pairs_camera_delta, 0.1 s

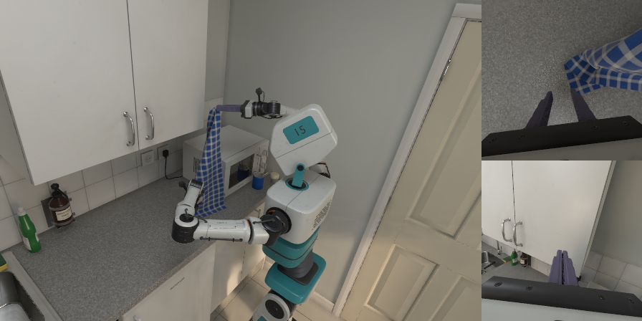R -103 -250 1338, -98 -6 21, 21 -44 87, 2. L -286 305 1407, -33 73 60, 58 -35 74, 46. Camera 1031, 10 -88 -47

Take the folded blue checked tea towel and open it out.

R: position x=+0 y=+0 z=+0 rotation rx=+0.0 ry=-0.1 rz=+0.0 grip=+2 | L: position x=+17 y=+0 z=+44 rotation rx=-1.3 ry=-4.5 rz=-4.1
